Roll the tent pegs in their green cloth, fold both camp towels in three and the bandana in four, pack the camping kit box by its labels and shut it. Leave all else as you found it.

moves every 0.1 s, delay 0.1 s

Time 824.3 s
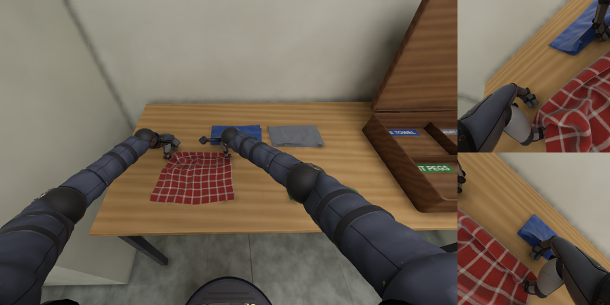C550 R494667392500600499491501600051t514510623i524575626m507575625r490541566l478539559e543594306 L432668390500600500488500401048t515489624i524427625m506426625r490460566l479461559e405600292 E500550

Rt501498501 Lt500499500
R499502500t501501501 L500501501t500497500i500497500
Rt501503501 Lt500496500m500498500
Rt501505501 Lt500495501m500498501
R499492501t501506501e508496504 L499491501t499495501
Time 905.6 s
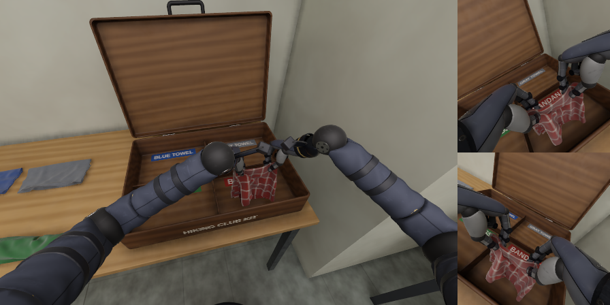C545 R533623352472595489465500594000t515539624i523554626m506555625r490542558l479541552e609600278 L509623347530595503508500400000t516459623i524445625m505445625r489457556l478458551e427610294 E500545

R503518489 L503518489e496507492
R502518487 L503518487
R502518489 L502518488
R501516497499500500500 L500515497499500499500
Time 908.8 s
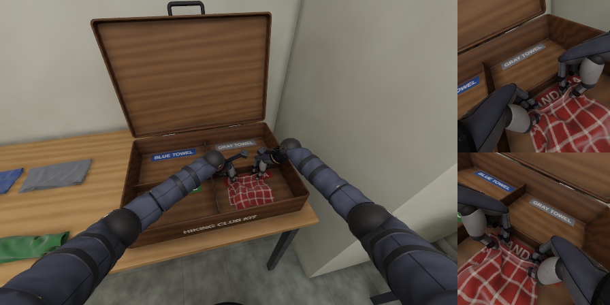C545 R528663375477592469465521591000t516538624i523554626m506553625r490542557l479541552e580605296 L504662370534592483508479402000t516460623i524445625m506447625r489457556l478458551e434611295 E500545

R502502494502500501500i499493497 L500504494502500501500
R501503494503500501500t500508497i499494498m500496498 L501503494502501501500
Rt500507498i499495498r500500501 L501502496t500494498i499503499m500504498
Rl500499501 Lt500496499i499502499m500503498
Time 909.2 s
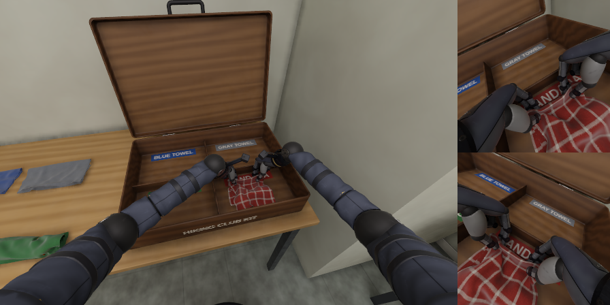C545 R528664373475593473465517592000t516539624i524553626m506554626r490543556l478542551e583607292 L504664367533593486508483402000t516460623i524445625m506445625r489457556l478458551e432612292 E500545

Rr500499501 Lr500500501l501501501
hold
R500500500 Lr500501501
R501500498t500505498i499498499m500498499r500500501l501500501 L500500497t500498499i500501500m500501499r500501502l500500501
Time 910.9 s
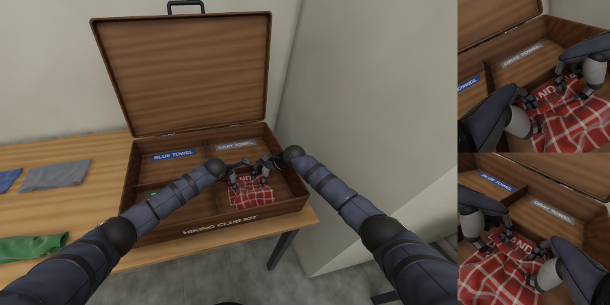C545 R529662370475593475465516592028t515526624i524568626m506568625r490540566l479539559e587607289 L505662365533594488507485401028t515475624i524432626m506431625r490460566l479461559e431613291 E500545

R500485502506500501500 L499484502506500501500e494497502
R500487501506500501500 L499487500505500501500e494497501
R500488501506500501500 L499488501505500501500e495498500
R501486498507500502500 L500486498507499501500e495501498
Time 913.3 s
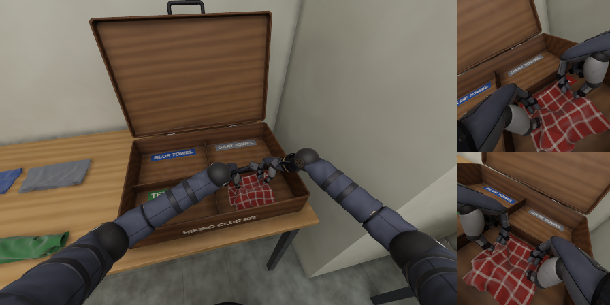C545 R533654363473595485465505593010t515535624i523559625m506560625r490540566l479539559e598608280 L508654358531595498508495400008t515464624i524441625m506441625r490460566l479460559e428615288 E500545

R505512494495500499500t501507498i499495499m500496499r500500498l500501498 L505513494495500499500t500501501i500501501m500500501r500500501l500500501
R504512495496500499500t500500501i500501500m500499500r500500501l500501500 L504512495496500499500t500497499i500501500m500502499r499500500
R502512496t500498501i500502501m500500501r500500501l500500501 L502511496t500502500i500499500m500499500
R501511497 L501511497499500500500i500499500
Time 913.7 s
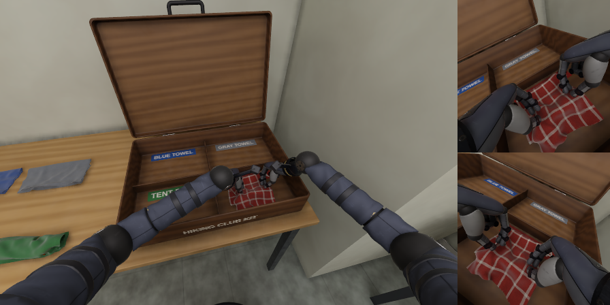C545 R535659360474594478465512593005t515537624i523557625m506557625r490540565l479540559e598609280 L510659355532594492508489401005t515463624i524443625m506443625r490460566l478461560e430617287 E500545

R500511498 L500511498t500502501
R500510499 L500510499
R500506499 L500506499t500494498i499503499m500502499r501500499l501500499
R500502500 Lt500499500i500501500m500500501r501500500l501500500
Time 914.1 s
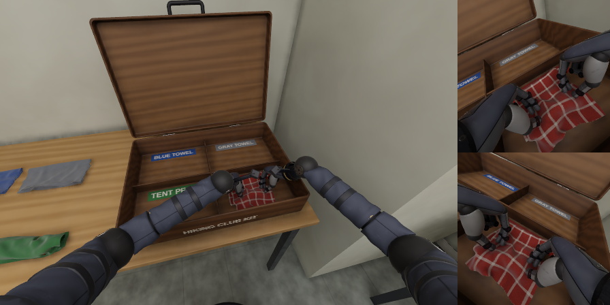C545 R535664360474594478465512593008t515535624i523558626m506558625r490540566l479539560e597610279 L510664354532594491508488401008t515465624i524442625m506442625r490460566l478461560e431618286 E500545

L500500500t500501500i500499500
Lt500503501
hold
hold
R500501500i501501500m500501500 L500500501
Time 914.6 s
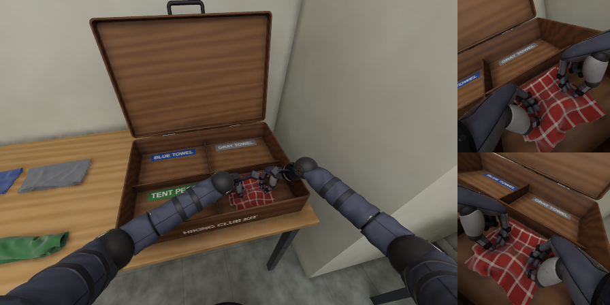C545 R535664360474594479465512593008t515535624i524558626m506558625r490540566l479539560e597610279 L510664354532594491508488401008t515464624i523441625m506442626r491460566l479461560e431618286 E500545

hold
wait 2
R500491500 L499490500e496495504
R500482501 L499481501
R499478504501500500500 L499478503501500500500
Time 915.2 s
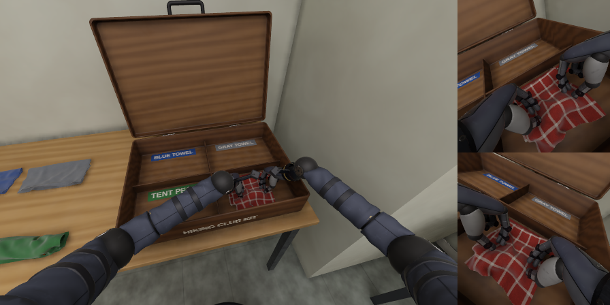C545 R535662360474594479465512593009t515535624i524559626m506559625r490540566l479539560e598609279 L510661355532594492508488401008t515465624i523441625m506442626r491460566l479461560e430616287 E500545

R498480506502500501500i499500500 L499481505502500500500
R498480507503500501500 L499481508503500501500
R498481507503500501500 L498481508503500501500
R499481508503500500500 L498481507503501500500
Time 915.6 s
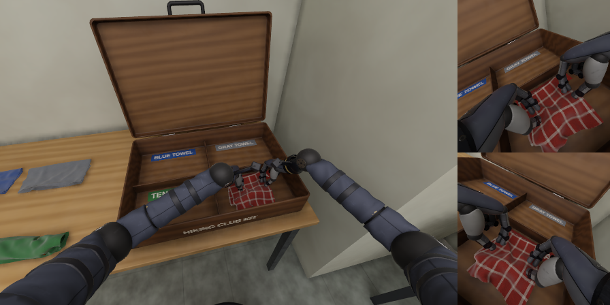C545 R534653363473595482465508593009t515535624i523559626m506559625r490540566l479539560e599607281 L510653357531595495508492401008t515465624i523441625m506442626r491460566l479461560e430614290 E500545

R498481508503500500500 L497482507503500501500
R496486508504500501500 L496487508504500501500
R494492509505500502500 L495491509505500501500
R493495510505500502500 L493494511506500501500
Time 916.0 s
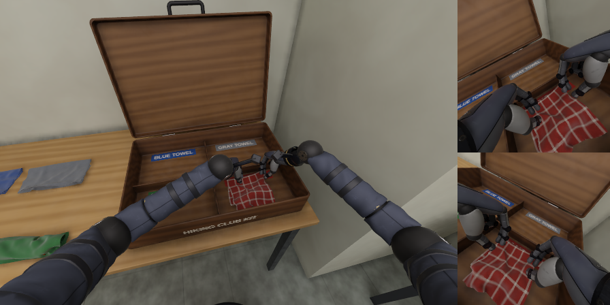C545 R533646366472595487465503594009t515535624i523559626m506559625r490540566l479539560e598606283 L508646361530595500508497400008t515465624i523441625m506442626r491460566l479461560e428612291 E500545

R493495510505500501500 L494495510506500501500
R496497506 L496497506
R499498502502500500500
hold
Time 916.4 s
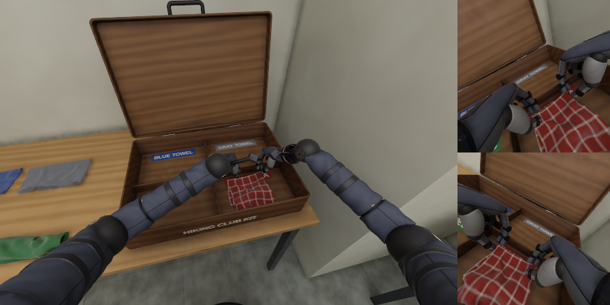C545 R531645370471595492465497594009t515535624i523559626m506559625r490540566l479539560e597606284 L506644365529595506508504400008t515465624i523441625m506442626r491460566l479461560e428612291 E500545

hold
hold
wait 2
L499500499
hold
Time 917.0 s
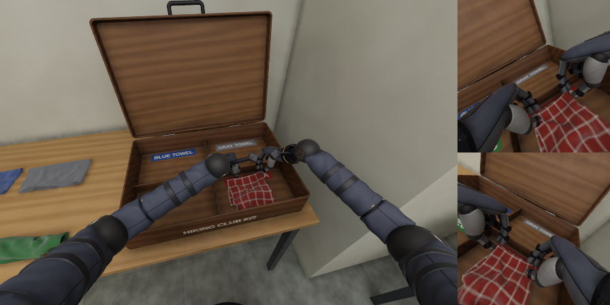C545 R531644370471595493465496594009t515535624i523559626m506559625r490540566l479539560e597606283 L506644365529595506508504400008t515465624i523441625m506442626r491460566l479461560e427612291 E500545

hold
L500500500
hold
R499494499t500491500i500508500m500509500 L498494499t500509500i500492500m500491499
R497484498t500483500i500517500m500517500 L494484498500501501500t500517500i500483500m500483499e492493505
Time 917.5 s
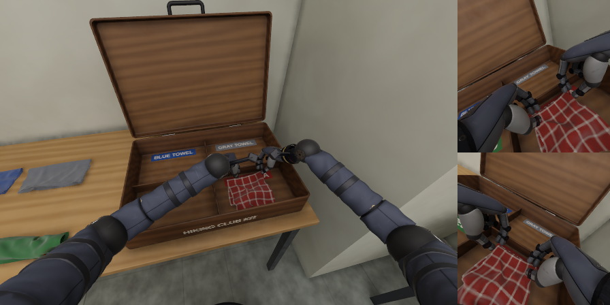C545 R531644370471595493465496594013t515533624i523561626m506561625r490540566l479539560e597606283 L505644364529595506508503400012t515467624i523440625m506440625r491460566l479461560e427612291 E500545

R495476497500501499500t500476500i500524500m500522500 L491476498t500524500i500478500m500477500e490490507
R494473497t500481500i500518500m500518500 L491474497500501501500t500519500i500481500m500482500e491491506
R492477493500504498500 L485477495500503502500
R488484485500508496500 L475484491499505504500i500496500
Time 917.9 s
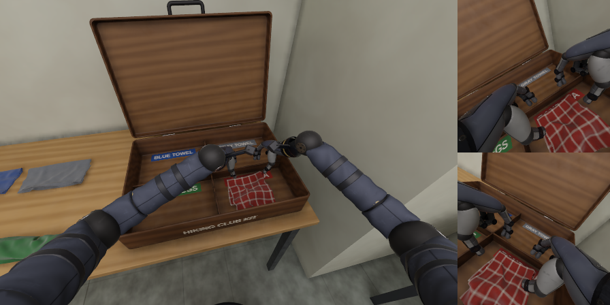C545 R528633368473596494468497595060t515510624i523584626m506584625r490540566l479539560e598603285 L501633363527596505505504400059t515490624i524416625m506416625r491460566l479461560e421608294 E500545

R485488479500510494500 L468487489498506505500
R484488478499511494500 L465488488498507506500
R484488479499511494500 L466488487498507506500
R484489479500511494500e489501508 L467489488498507506500
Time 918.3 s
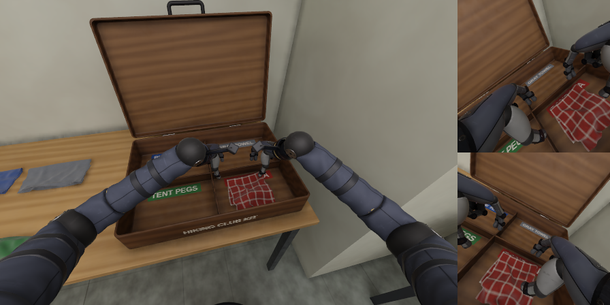C545 R522628359481598497484499599062t515508624i523585626m506585625r490540566l479539560e595605286 L486628357519598501495502400061t515492624i524415625m506415625r491460566l479461560e409604291 E500545

R488491484500509495500 L475491491499505504500
R495496492 L488496495499502502500
R499499498
L501500501
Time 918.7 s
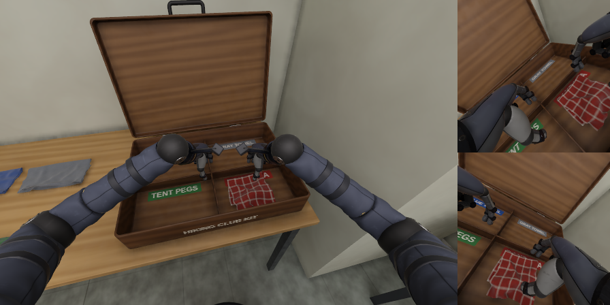C545 R519625355485599499492500600062t515508624i523585626m506585625r490540566l479539560e593605288 L479625355516599499491500400061t515492624i524415625m506415625r491460566l479461560e403602290 E500545

hold
L500500500
hold
hold
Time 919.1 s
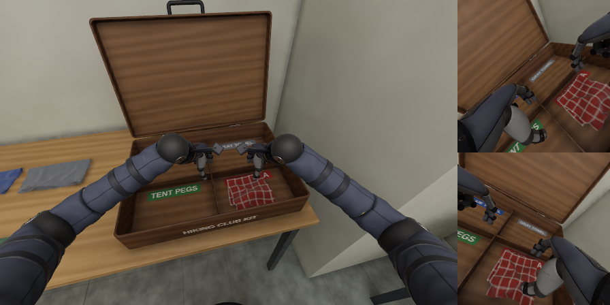C545 R519625355485599499492500600062t515508624i523585626m506585625r490540566l479539560e593605288 L479625355515599499491500400061t515492624i524415625m506415625r491460566l479461560e403601290 E500545

R500500500
hold
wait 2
B500500501
B500500506
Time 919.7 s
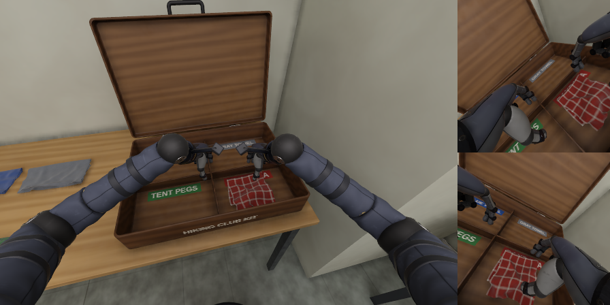C545 R519625355485599499491500600062t515508624i523585626m506585625r490540566l479539560e593605288 L479626355515599499491500400061t515492624i524415625m506415625r491460566l479461560e403601290 E500545

B500500513
B500500520
R498500500 B500500527
L498500500 B500500533
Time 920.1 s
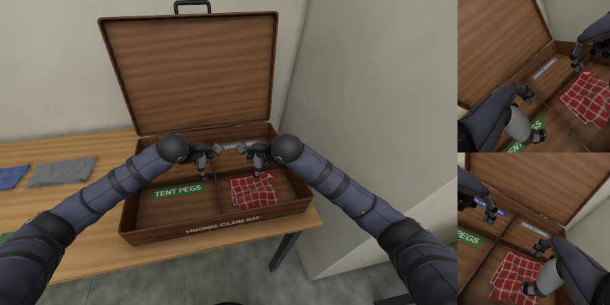C545 R519625355485599499491500600062t515508624i523585626m506585625r490540566l479539560e591605289 L479626355515599499491500400061t515492624i524415625m506415625r491460566l479461560e402601288 E500545

B500500539
B500500544
B500500550
R499499500 B500500555
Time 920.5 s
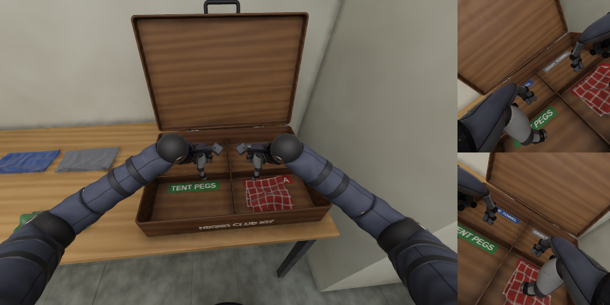C545 R519626355485599499491500600062t515508624i523585626m506585625r490540566l479539560e591605290 L479626355515599499491500400061t515492624i524415625m506415625r491460566l479461560e401601287 E500545

L499500499 B500500560
B500500565
R499500499 B500500569
B500500572
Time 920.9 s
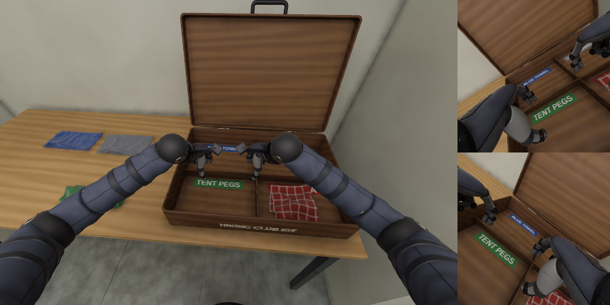C545 R519625355485599499491500600062t515508624i523585626m506585625r490540566l479539560e590605291 L478626355515599499491500400061t515492624i524415625m506415625r491460566l479461560e401601287 E500545

B500500575
B500500578
B500500580
L499499500 B500500582
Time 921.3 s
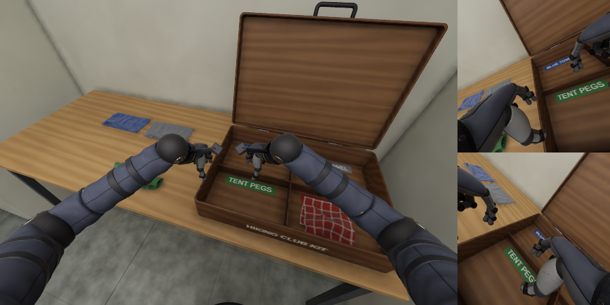C545 R518625355485599499491500600062t515508624i523585626m506585625r490540566l479539560e590605291 L478626355515599499491500400061t515492624i524415625m506415625r491460566l479461560e401601286 E500545

B500500584
B500500584
L500500499 B500500584
B500500584
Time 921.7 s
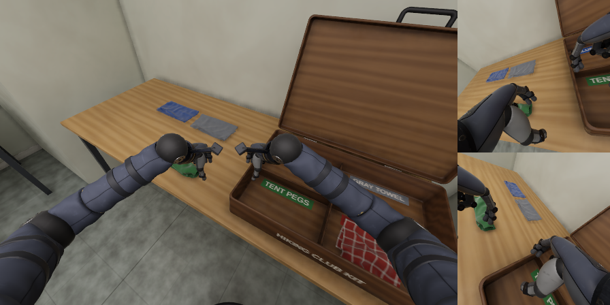C545 R518625355485599499491500600062t515508624i523585626m506585625r490540566l479539560e590605291 L478625355515599499491500400061t515492624i524415625m506415625r491460566l479461560e400601286 E500545

B500500583
B500500581
B500500579
B500500576
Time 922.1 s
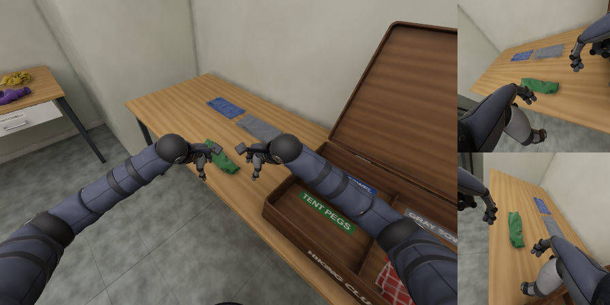C545 R518625355485599499491500600062t515508624i523585626m506585625r490540566l479539560e590605291 L478626355516599499491500400061t515492624i524415625m506415625r491460566l479461560e401601286 E500545

B500500573
B500500569
B500500565
B500500561
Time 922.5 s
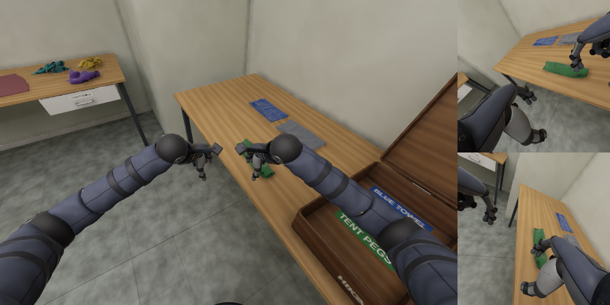C545 R518625355485599499491500600062t515508624i523585626m506585625r490540566l479539560e590605291 L478626355516599499491500400061t515492624i524415625m506415625r491460566l479461560e401601287 E500545

L501500500 B500500556
B500500551
R501500500 B500500545
B500500539
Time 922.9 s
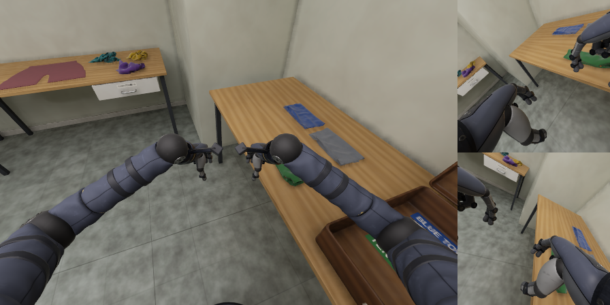C545 R518625355485599499491500600062t515508624i523585626m506585625r490540566l479539560e591605290 L479626355516599499491500400061t515492624i524415625m506415625r491460566l479461560e402601288 E500545

B500500533
L501499500 B500500527
B500500521
R501500499 L501500500 B500500514
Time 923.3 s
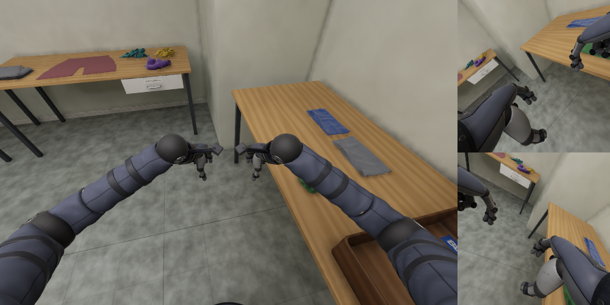C545 R519625355485599499491500600062t515508624i523585626m506585625r490540566l479539560e592605289 L479625355516599499491500400061t515492624i524415625m506415625r491460566l479461560e403601289 E500545

R502500499 L502500500 B500500507
B502500502
B507500500
R500500501 B515500499
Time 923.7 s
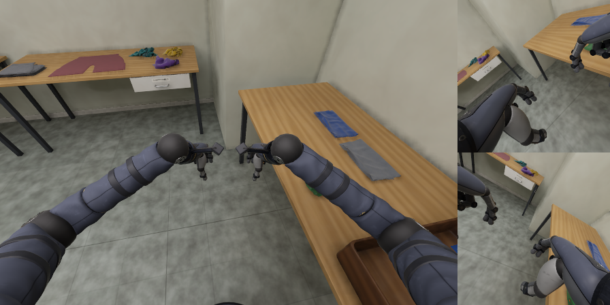C545 R519625355485599499492500600062t515508624i523585626m506585625r490540566l479539560e592605289 L479625355515599499491500400061t515492624i524415625m506415625r491460566l479461560e403602291 E500545

B523500499
B530500500
B538500500
B545500499
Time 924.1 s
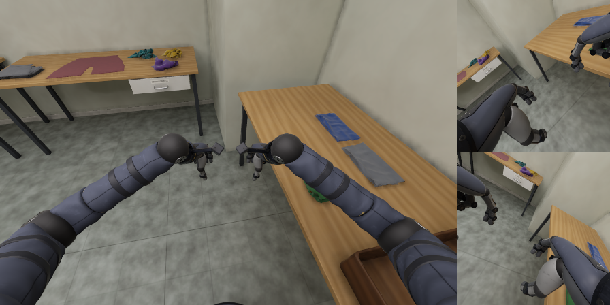C545 R519625355485599499492500600062t515508624i523585626m506585625r490540566l479539560e593605291 L479625355515599499491500400061t515492624i524415625m506415625r491460566l479461560e403602292 E500545

B550500499
B555500499
B560500499
B564500500
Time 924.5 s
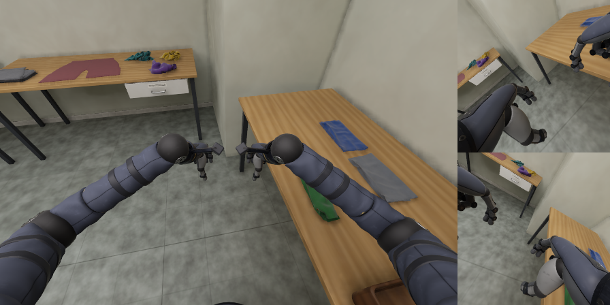C545 R519625355485599499491500600062t515508624i523585626m506585625r490540566l479539560e592605292 L479625355515599499491500400061t515492624i524415625m506415625r491460566l479461560e403602294 E500545

B567500500
B569500499
B570500499
B570500500
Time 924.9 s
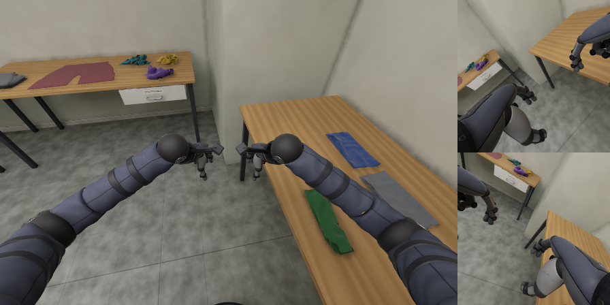C545 R519625355485599499491500600062t515508624i523585626m506585625r490540566l479539560e592605292 L479625355515599499491500400061t515492624i524415625m506415625r491460566l479461560e403601294 E500545

B570500500
B568500499
B566500499
B562500499
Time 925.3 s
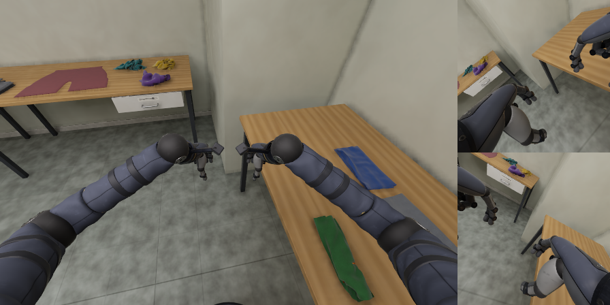C545 R519626355485599499491500600062t515508624i523585626m506585625r490540566l479539560e592605291 L479626355515599498491500400061t515492624i524415625m506415625r491460566l479461560e403601293 E500545

B558500500
B553500500
B547500500
B541500499
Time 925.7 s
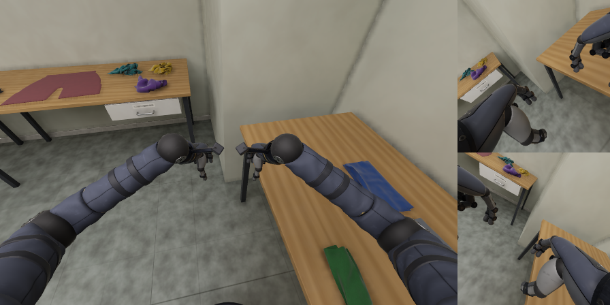C545 R519626355485599499491500600062t515508624i523585626m506585625r490540566l479539560e592605290 L479626355515599498491500400061t515492624i524415625m506415625r491460566l479461560e403601292 E500545

B534500500
L500499498 B527500500
B519500500
B511500500
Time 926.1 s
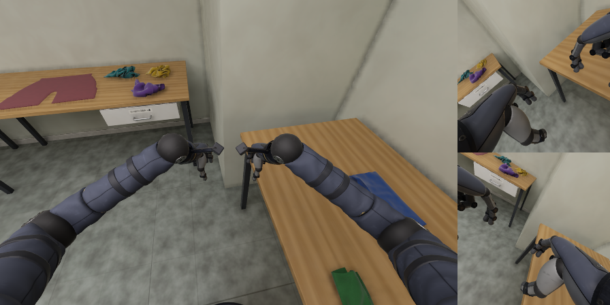C545 R519626354485599498491500600062t515508624i523585626m506585625r490540566l479539560e592605288 L479626355515599498491500400061t515492624i524415625m506415625r491460566l479461560e403601290 E500545

B504500499
B501500495
B502500488
B504500480
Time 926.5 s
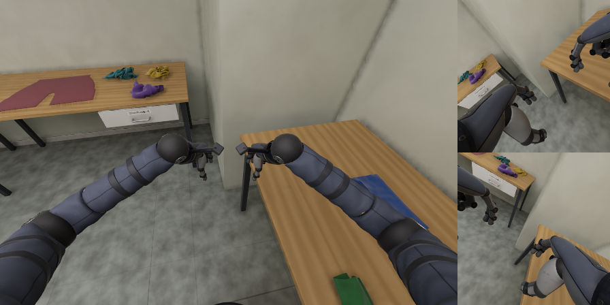C545 R519625355485599499491500600062t515508624i523585626m506585625r490540566l479539560e593605288 L479625355516599499491500400061t515492624i524415625m506415625r491460566l479461560e404602291 E500545

B505500472
R502501501 B507500465
L501500500 B509500459
B510500452
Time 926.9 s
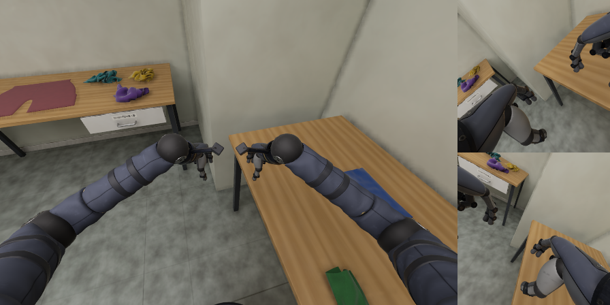C545 R519625355485599499492500600062t515508624i523585626m506585625r490540566l479539560e594605287 L479626355516599499491500400061t515492624i524415625m506415625r491460566l479461560e405602292 E500545

L501500500 B511500446
B512499440
R501500500 L502500500 B513499435
B514499431
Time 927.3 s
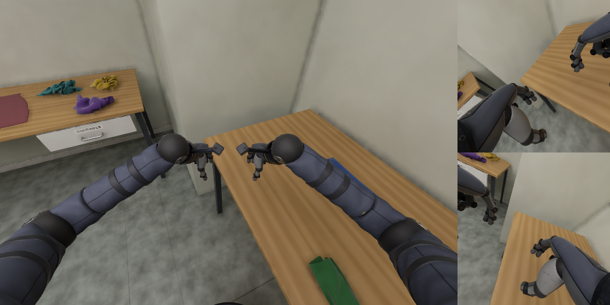C545 R519625355485599499491500600062t515508624i523585626m506585625r490540566l479539560e595605286 L479626355516599499491500400061t515492624i524415625m506415625r491460566l479461560e406602293 E500545

B515499428
B516499424
B517499421
R501500500500501500500 L500500500500501500500 B517499419
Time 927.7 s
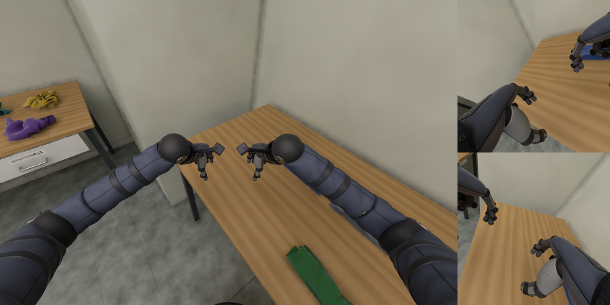C545 R520625355485599499491500600062t515508624i523585626m506585625r490540566l479539560e595605286 L480626355516599499491500400061t515492624i524415625m506415625r491460566l479461560e406602294 E500545

B517499417
L501499500 B517499417
L501499499e499497501 B517499417
B517498417
